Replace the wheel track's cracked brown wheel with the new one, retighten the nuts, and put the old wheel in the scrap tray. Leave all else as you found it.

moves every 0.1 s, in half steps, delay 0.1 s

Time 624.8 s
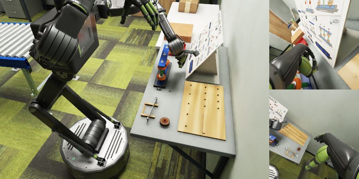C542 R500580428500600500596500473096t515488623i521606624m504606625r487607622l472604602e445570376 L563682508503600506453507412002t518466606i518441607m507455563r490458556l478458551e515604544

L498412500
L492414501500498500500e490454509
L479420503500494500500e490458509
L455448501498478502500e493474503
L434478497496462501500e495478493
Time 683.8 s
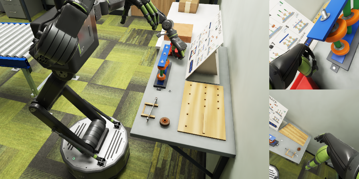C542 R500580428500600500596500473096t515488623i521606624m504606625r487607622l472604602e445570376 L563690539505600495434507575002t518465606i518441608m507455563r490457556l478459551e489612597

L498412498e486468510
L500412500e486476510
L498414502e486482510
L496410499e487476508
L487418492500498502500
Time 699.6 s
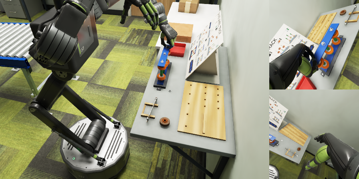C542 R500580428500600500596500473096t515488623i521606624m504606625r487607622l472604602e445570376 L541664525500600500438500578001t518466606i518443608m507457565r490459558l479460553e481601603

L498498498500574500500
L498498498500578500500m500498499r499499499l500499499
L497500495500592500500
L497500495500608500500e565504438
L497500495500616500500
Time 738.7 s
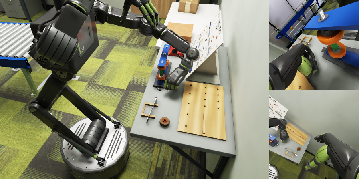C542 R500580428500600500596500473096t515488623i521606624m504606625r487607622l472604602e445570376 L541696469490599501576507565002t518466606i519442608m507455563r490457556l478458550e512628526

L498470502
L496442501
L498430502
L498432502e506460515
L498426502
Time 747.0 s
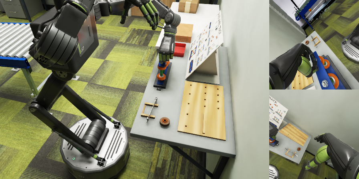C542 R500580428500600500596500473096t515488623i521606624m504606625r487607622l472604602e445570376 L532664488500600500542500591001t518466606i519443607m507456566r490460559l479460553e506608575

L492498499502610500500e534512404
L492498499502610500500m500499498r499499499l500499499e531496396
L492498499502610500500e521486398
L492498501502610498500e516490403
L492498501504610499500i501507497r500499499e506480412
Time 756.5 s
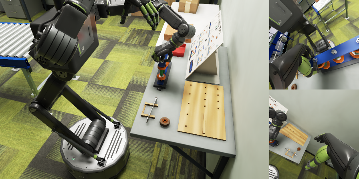C542 R500580428500600500596500473096t515488623i521606624m504606625r487607622l472604602e445570376 L530664488500600501600500498011t518471606i518435608m506456573r490461564l479462558e515603541

L502496500498382498500l500499501
L502496502500382498500
L502498502498384500500l500499501e466482598
L502498502498390500500
L502496502498394498500e463460565
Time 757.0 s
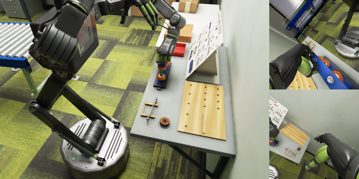C542 R500580428500600500596500473096t515488623i521606624m504606625r487607622l472604602e445570376 L531664488500600501548499588011t518471606i518435608m506456574r490460566l478461559e509600567

L500496502498410498500
L498496502496432499500e476452520
L496498501498444500500
L498498500500448500500
L498496500500450498500
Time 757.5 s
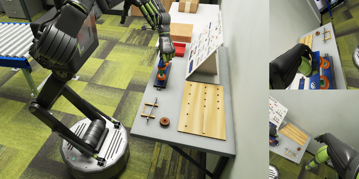C542 R500580428500600500596500473096t515488623i521606624m504606625r487607622l472604602e445570376 L532664488500600500480500598011t518471606i518435608m506456574r490460566l478461559e502588576

L498498502500452498500e489434468
L496498501500456500500e495468483
L496498501500456502500e502506502
L498498502500456500500e508532515
L500498502500454500500e512544516
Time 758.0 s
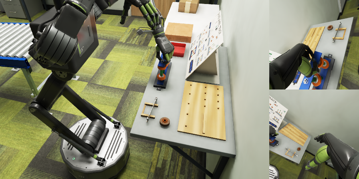C542 R500580428500600500596500473096t515488623i521606624m504606625r487607622l472604602e445570376 L531664489499600500441499581011t518471606i518435608m506456574r490460566l478461559e500577572

L500498502500438500500e519558507
L497498504500412500500e528546478
L495498503500394498500
L496498499502388498500
L494498499502384500500e534494390
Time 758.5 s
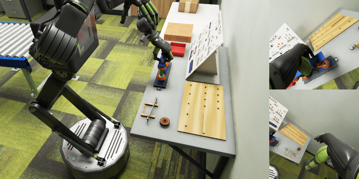C542 R500580428500600500596500473096t515488623i521606624m504606625r487607622l472604602e445570376 L531664490500600500402500519011t518471606i518435608m506456574r490460566l478461559e506588569

L494498499502382500500
L494498501502382500500e518496391
L492500501502382500500
L492498501502382500500e508510416
L492500499502384502500e498496423
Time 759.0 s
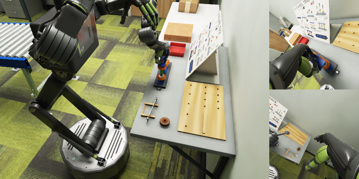C542 R500580428500600500596500473096t515488623i521606624m504606625r487607622l472604602e445570376 L530664489500600500438500422011t518471606i518435608m506456574r490460566l478461559e512588542

L494498499502410500500e490478436
L496496499500456500500
hold
hold
L500500502500500500500
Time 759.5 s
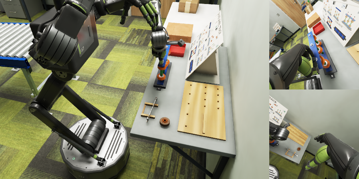C542 R500580428500600500596500473096t515488623i521606624m504606625r487607622l472604602e445570376 L530664489500600500486500401011t518471606i518435608m506456574r490460566l478461559e511586531

hold
hold
hold
Lt500495500i500505500
L498496502500508500500
L502496502500550500500i500505500
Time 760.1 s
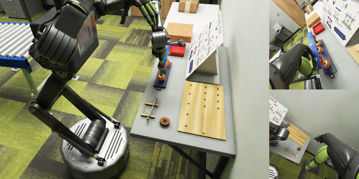C542 R500580428500600500596500473096t515488623i521606624m504606625r487607622l472604602e445570376 L530664489500600500486500401009t518470606i518435608m506456574r490460566l478461559e511586530

L504498503498592500500i501505500e494474537
L501498504498612500500t500499500
L501498504500616500500t500501499i500502499e489474569
L502498502500616498500t500498497i500503497m500500498r500500498l501500498
L502498502500616500500t500494496i501506496m500500497r500500497e484490597
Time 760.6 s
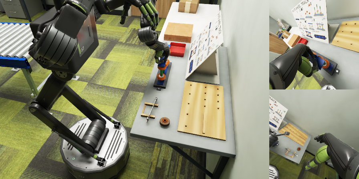C542 R500580428500600500596500473096t515488623i521606624m504606625r487607622l472604602e445570376 L531664489499600500420500441004t518467607i518441608m506456574r490460566l478461559e509580541

L500498500500616500500i501505497m500500497l501500497e483516615
L500496498498616500500t500493498i501507498m500500497r500500497
L500496498498606500500m500500497r500500497l501500498
L500496500498598500500m500500497l500500498
L500498498498584500500t501493497m500500497r500500497l500500498e478500545
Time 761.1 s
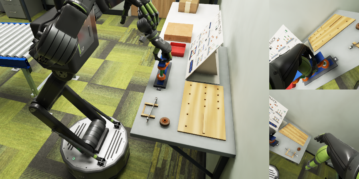C542 R500580428500600500596500473096t515488623i521606624m504606625r487607622l472604602e445570376 L531664489500600501409499541001t517466606i518442608m506456569r490460562l479461556e504583569

L500498498498566500500i501507496m500500497l500500498
L500498498500554500500
L500498498500550500500m500500497r500499498l500499498
L501498496500550500500e504528513
L501498496498554500500e508564528
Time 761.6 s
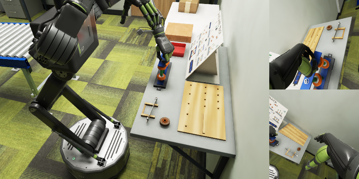C542 R500580428500600500596500473096t515488623i521606624m504606625r487607622l472604602e445570376 L531664489500600501451499587001t518466606i518443607m506456565r490460558l479460553e500582575

L498498498498558500500i501506497m500499499r499499499l500499499e510578524
L498498498500558500500
L497498495502560500500
L497498495502574500500r500499499l500499499
L497498495500588500500
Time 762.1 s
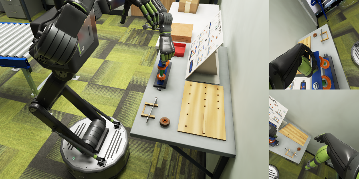C542 R500580428500600500596500473096t515488623i521606624m504606625r487607622l472604602e445570376 L532664488501600500501500600002t518466606i519443607m506455563r490459557l478459551e503597578

L495498495500600500500e538534431
L495500495502610500500
L492500497502616500500e537518399
L492498497502620500500e530510391
L492498499502620500500e525502386
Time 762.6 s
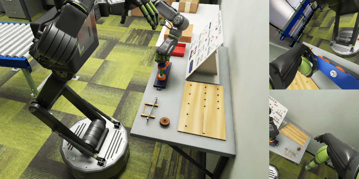C542 R500580428500600500596500473096t515488623i521606624m504606625r487607622l472604602e445570376 L531664488501600499581500559002t519466606i519443607m506455563r490458556l478458551e512606560

L492500501504620501500e513496397
L494500501504618499500e507494406
L494498501504618499500e499476421
L494498501504592499500t500497499i501503499
L496498501504546501500t500500501i500501500
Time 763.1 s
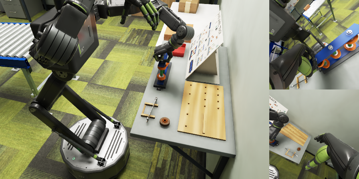C542 R500580428500600500596500473096t515488623i521606624m504606625r487607622l472604602e445570376 L530665488500600498589499455002t519466606i519443607m506455563r490458556l478458551e515603537

Lt500502500i500498500
Lt499504500i499496500
Lt499506499i499493499m500501503r500501502l500501501
Lt498505500i499494500m500500506r500503503l501503503
Lt499501500m500500506r500501506l500501504
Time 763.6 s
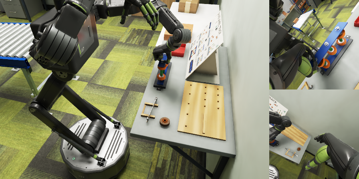C542 R500580428500600500596500473096t515488623i521606624m504606625r487607622l472604602e445570376 L530665488499600499578500438008t519470606i518438607m506456564r490458556l478458551e515602534

Lm500500506l500501503
L498498502500474498500m500501505r500500503l501501506e501498506
L500498500500428498500m500501504r500500502
L502498500500396500500r500500502e499508555
L502500502498384500500r500500502
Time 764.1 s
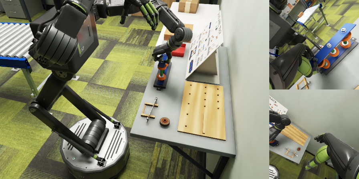C542 R500580428500600500596500473096t515488623i521606624m504606625r487607622l472604602e445570376 L530664487501600500591499459011t518471606i517435607m507457573r490460563l479461558e515603536

L502498502498382500500r500500502e491502592
L502496502498384500500r500500502
L502496500498384500500e475490601
L500496500498382500500
L500496502498386500500e463474591
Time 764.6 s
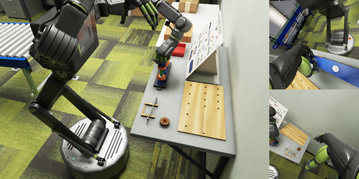C542 R500580428500600500596500473096t515488623i521606624m504606625r487607622l472604602e445570376 L531665488501600501579499561011t518471606i517435607m507457574r490460566l479461559e512602560

L502496502498392500500
L500496502496402499500
L498496500496422499500e472452532
L498496500498438500500
L498498500500444500500
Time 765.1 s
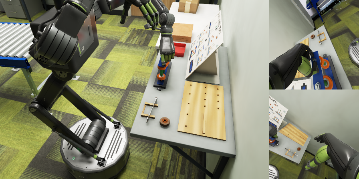C542 R500580428500600500596500473096t515488623i521606624m504606625r487607622l472604602e445570376 L532665488500600500498500600011t518471606i517435607m507457574r490460566l479461559e503593577

L498498500500446500500
L498498502500450500500e489434470
L496498501500454500500e493462481
L496498501500456500500e502504502
L498498502500454500500e508534513
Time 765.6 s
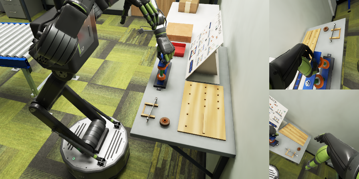C542 R500580428500600500596500473096t515488623i521606624m504606625r487607622l472604602e445570376 L532665488500600500452500588011t518471606i517435607m507457574r490460566l479461559e500578572

L500498502500452500500e512544514
L500498502500436500500e519558505
L500496502500412498500e529546474
L498498502500394498500
L496498499500388500500
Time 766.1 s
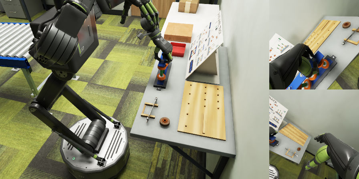C542 R500580428500600500596500473096t515488623i521606624m504606625r487607622l472604602e445570376 L532665489500600500412500548011t518471606i517435607m507457574r490460566l479461559e504589573

L494498501500384500500e535496396
L494498501502382500500e529494387
L494498501502382500500e518494389
L492500501502382500500
L492500501502382502500e504498414
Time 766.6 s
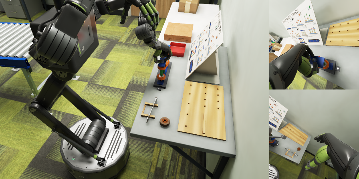C542 R500580428500600500596500473096t515488623i521606624m504606625r487607622l472604602e445570376 L531664489500600499416500446011t518471606i517435607m507457574r490460566l479461559e512589547

L494498501502382502500e495482418
L496496499502410502500e494484440
L496496499500456500500
hold
hold
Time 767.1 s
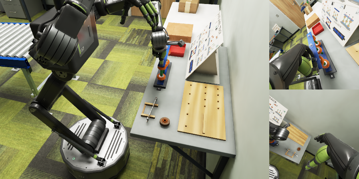C542 R500580428500600500596500473096t515488623i521606624m504606625r487607622l472604602e445570376 L530664489500600500485500401011t518471606i517435607m507457574r490460566l479461559e512587531

hold
hold
Lt500495500i501504500
L498498500500508500500
L500498502500548500500i501505500
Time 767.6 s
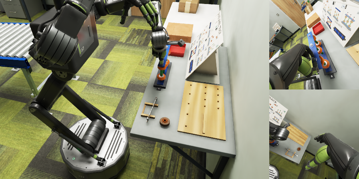C542 R500580428500600500596500473096t515488623i521606624m504606625r487607622l472604602e445570376 L530664489500600500485500401007t518469606i518436607m507457574r490460566l479461559e512587531

L501498504500592500500i500505500
L501498504500614500500t500500501e493474558
L499498504500616500500t500500499i500501499
L500498502500616500500t500497497i501503497m500500497r500500497l500500498e486480583
L502498500500616500500t500495496i501505496
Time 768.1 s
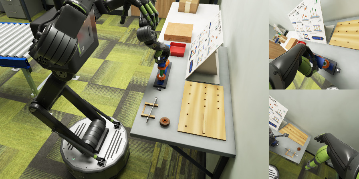C542 R500580428500600500596500473096t515488623i521606624m504606625r487607622l472604602e445570376 L531665489500600500414500450003t518467606i518440607m507457574r490460566l479461559e510583543

L502498498500616500500m500500497r500500497l501500497e477498602
L500496498498616500500t500494498i501506498m500500497r500500497l501499497
L500496498498606500500m500500497e471512592
L500498498498598500500t501494498i501506498m500500497r500500497l500500498
L500498498500584500500i501507498m500500497r500500497l500500498e477492539
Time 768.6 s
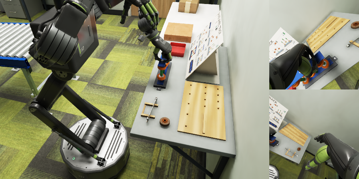C542 R500580428500600500596500473096t515488623i521606624m504606625r487607622l472604602e445570376 L531665489500600501413499549001t517466605i519442607m507457568r490460561l479460555e504583568

L498498498500564500500t501493498m500500497l500500498e485474508
L497498495500552500500t501493497m500500497r500499497l500499498
L498498498498548500500e496492499
L498498498498548500500t501494497i501505497m500499498l500499499e501524516
L499498496500550500500t501493497i501506497r499499499l500499499e510562528
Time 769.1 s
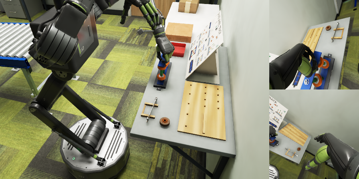C542 R500580428500600500596500473096t515488623i521606624m504606625r487607622l472604602e445570376 L532665489500600500453500588001t518466606i519443607m507457564r490459557l479460552e500579573

L499498496500554500500m500499499e513584531
L496498497500558500500m500499499r500498499l500499499e515590521
L496498497500558500500e515582507
L497498495500568500500e520586489
L495498495500588500500
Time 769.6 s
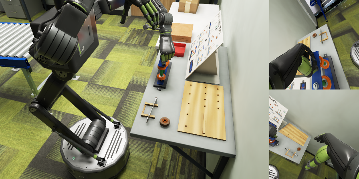C542 R500580428500600500596500473096t515488623i521606624m504606625r487607622l472604602e445570376 L532665488500600500502500600002t518466606i519443607m507455562r490457556l478458551e503598579

L494498497502604500500
L494498497502614500500
L492498497502618500500
L490498496500618500500e534506392
L492498499502618500500e524494390
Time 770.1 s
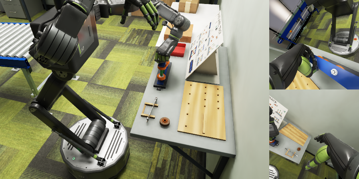C542 R500580428500600500596500473096t515488623i521606624m504606625r487607622l472604602e445570376 L531665488501600499585500553002t518466606i519443607m507455562r490457556l478458551e512610562

L492498499502618498500e517488393
L492498501504620499500e508478404
L492498501504618499500e502460413
L493498503504600499500t500495498i501503499e498462437
L494496501504556501500t500499500i500501500
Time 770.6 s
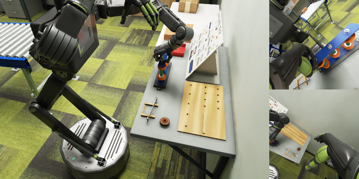C542 R500580428500600500596500473096t515488623i521606624m504606625r487607622l472604602e445570376 L530665488500600499587499451002t519466606i519443607m507455562r490457556l478458551e515605538

L496498501t500502500i500499500
L498498502502504498500t499504500i499496500
Lt499506500i499493500m500501502r500501501l500501501
L498498502t498505500i499493500m500501506r500501502
Lt499501500r500502506l501502505
